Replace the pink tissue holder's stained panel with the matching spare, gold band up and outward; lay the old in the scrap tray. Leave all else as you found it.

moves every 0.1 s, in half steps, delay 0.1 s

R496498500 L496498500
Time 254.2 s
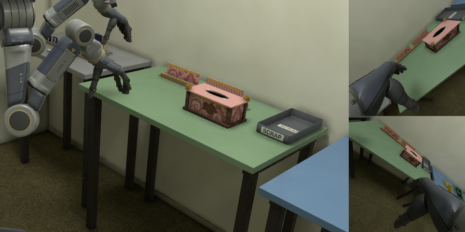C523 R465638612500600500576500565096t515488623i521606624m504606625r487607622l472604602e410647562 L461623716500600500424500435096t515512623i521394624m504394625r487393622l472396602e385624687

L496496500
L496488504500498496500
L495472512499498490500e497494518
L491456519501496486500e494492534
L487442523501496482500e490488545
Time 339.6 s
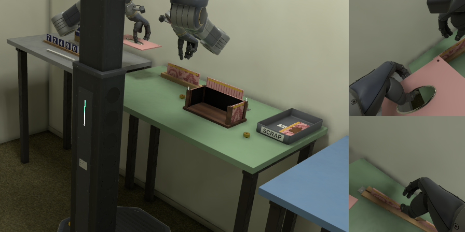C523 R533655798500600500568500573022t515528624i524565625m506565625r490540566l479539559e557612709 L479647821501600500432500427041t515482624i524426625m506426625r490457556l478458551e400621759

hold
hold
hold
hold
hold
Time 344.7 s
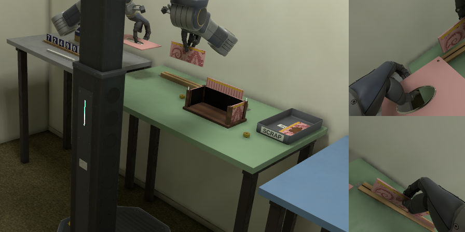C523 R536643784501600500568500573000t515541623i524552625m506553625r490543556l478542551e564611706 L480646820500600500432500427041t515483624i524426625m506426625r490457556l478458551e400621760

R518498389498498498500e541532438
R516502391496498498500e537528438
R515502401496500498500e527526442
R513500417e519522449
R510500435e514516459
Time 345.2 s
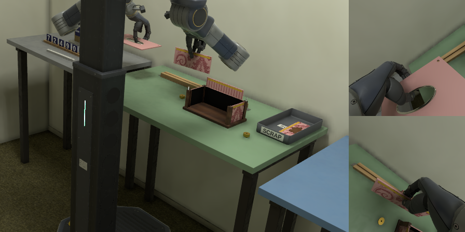C523 R541642756502600499568499573000t515541623i524552625m506553625r490543556l478542551e574620689 L480646820500600500431500427041t515483624i524426625m506426625r490457556l478458551e400621760

R506502456498500498500
R503502474
R501500488
hold
hold
hold
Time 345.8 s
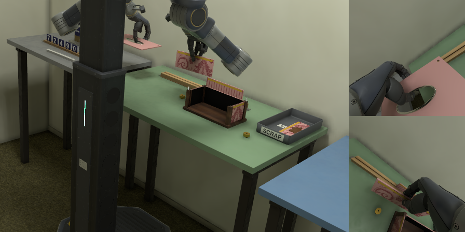C523 R542642748503600498568499573000t515541623i524552625m506553625r490543556l478542551e576622682 L480646820500600500432500427041t515483624i524426625m506426625r490457556l478458551e400621760

hold
B499498500
B495491500
B488479500
B481466500
B475456501
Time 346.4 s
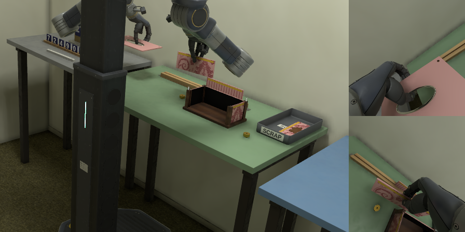C523 R544643743504600497568500573000t515541623i524552625m506553625r490543556l478542551e578622678 L481647815501600499432500427041t515483624i524426625m506426625r490457556l478458551e402621755

B472450501
B470448500
B471448500
B473452501
B477459501
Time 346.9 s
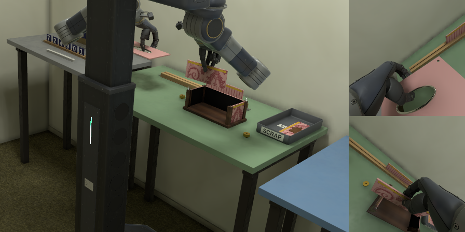C523 R554642709503600498568499574000t515541623i524552625m506553625r490543556l478542551e589622644 L492646780500600500432500427041t515483624i524426625m506426625r490457556l478458551e413621721

B482468500
B489479500
B495492500
hold
hold
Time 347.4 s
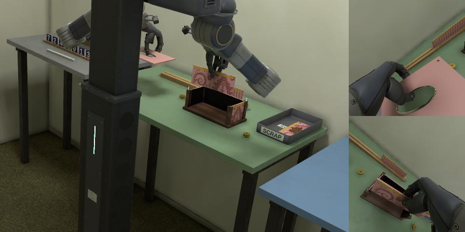C523 R558642698503600498568499574000t515541623i524552625m506553625r490543556l478542551e592622633 L496646769500600501432500427041t515483624i524426625m506426625r490457556l478458551e416621710

hold
hold
Rt507542472i493475485
hold
hold
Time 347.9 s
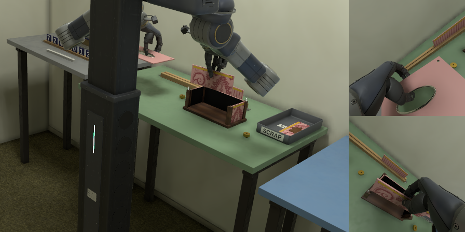C523 R558642699503600498568499574000t515540623i524552625m506553625r490543556l478542551e592622633 L495646770500600500432500427041t515483624i524426625m506426625r490457556l478458551e416621710

hold
hold
R500504494504500498500
R500510492506502496500
R498518492508504494500
